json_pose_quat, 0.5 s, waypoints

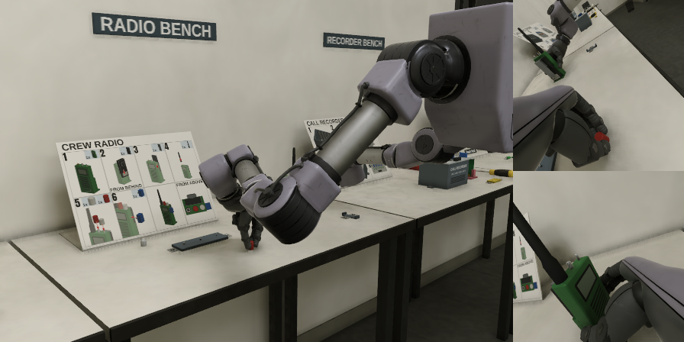R 678 104 844, -14 85 -50, 99 17 1, 54, tips 15 13 124, 24 82 125, 5 82 125, -12 43 55, -28 40 51. L 415 371 819, -5 -2 -100, -50 87 1, 8, tips 15 -33 124, 21 -56 126, 5 -56 125, -12 -41 59, -27 -38 53. Base. Camera -640 875 1229, 88 -43 -19, -44 -90 -1
{"right": {"position": [0.678, 0.104, 0.844], "rotation": [0.378, -0.555, -0.665, -0.325], "gripper": 0.054, "thumb": [0.015, 0.013, 0.124], "index": [0.024, 0.082, 0.125], "middle": [0.005, 0.082, 0.125], "ring": [-0.012, 0.043, 0.055], "little": [-0.028, 0.040, 0.051]}, "left": {"position": [0.415, 0.371, 0.819], "rotation": [0.028, 0.257, -0.966, 0.001], "gripper": 0.008, "thumb": [0.015, -0.033, 0.124], "index": [0.021, -0.056, 0.126], "middle": [0.005, -0.056, 0.125], "ring": [-0.012, -0.041, 0.059], "little": [-0.027, -0.038, 0.053]}, "base": [0.000, 0.000, 0.000]}

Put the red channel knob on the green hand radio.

{"right": {"position": [0.677, 0.105, 0.843], "gripper": 0.039, "thumb": [0.018, 0.047, 0.116], "index": [0.026, 0.066, 0.123], "middle": [0.003, 0.064, 0.121]}, "left": {"position": [0.456, 0.341, 0.877], "rotation": [0.004, 0.298, -0.954, 0.036], "gripper": 0.000, "thumb": [0.016, -0.045, 0.121], "index": [0.020, -0.048, 0.123], "middle": [0.005, -0.050, 0.123], "ring": [-0.012, -0.042, 0.056], "little": [-0.027, -0.039, 0.051]}}
